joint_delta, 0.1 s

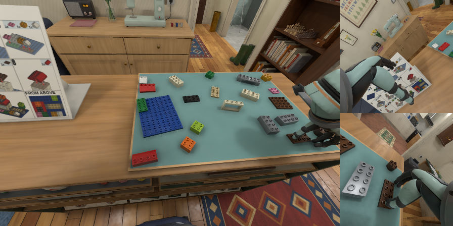R joints 114 116 -98 131 -155 144 -90, 366 -472 21, 0 0 -100, -37 -93 0, 46, tips 13 10 105, 17 69 105, 3 68 105. L joints 131 84 -55 95 145 -135 94, 503 277 332, 0 0 -100, -100 0 0, 81, tips 13 10 103, 18 -89 104, 3 -90 105. Torso joints 106. Base. Head -9 32. Camera 250 -13 346, 63 -13 -77, -14 -99 5

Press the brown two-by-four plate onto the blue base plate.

R500498499500501500503500t499500499i500499500m500500500 B500500500
